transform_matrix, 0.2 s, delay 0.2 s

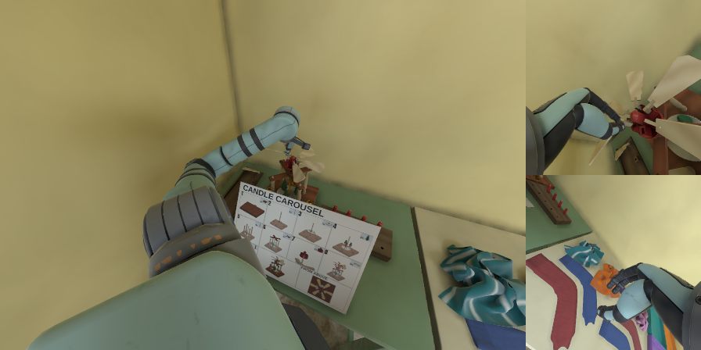R 483 -417 334, 9 -3 -100, 80 59 5, 32, tips 13 17 104, 20 61 105, 6 62 105. L 399 527 284, -4 16 -99, -79 -61 -7, 0, tips 14 -33 104, 14 -45 105, 6 -38 53. Base. Head 61 41. Camera 53 74 678, 34 66 -67, 87 -48 -4
right matrix: -0.588 0.804 0.087 0.483 0.805 0.592 -0.027 -0.417 -0.073 0.055 -0.996 0.334; gripper: 0.032; thumb: 0.013 0.017 0.104; index: 0.020 0.061 0.105; middle: 0.006 0.062 0.105
left matrix: 0.609 -0.792 -0.045 0.399 -0.777 -0.607 0.164 0.527 -0.157 -0.065 -0.985 0.284; gripper: 0.000; thumb: 0.014 -0.033 0.104; index: 0.014 -0.045 0.105; middle: 0.006 -0.038 0.053
base: 0.000 0.000 0.000
head: 1.066 0.718

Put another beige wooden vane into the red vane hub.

right matrix: -0.588 0.804 0.087 0.482 0.805 0.592 -0.025 -0.417 -0.072 0.055 -0.996 0.334
left matrix: 0.609 -0.792 -0.045 0.398 -0.778 -0.607 0.164 0.526 -0.157 -0.065 -0.985 0.274; thumb: 0.016 -0.043 0.101; index: 0.016 -0.035 0.101
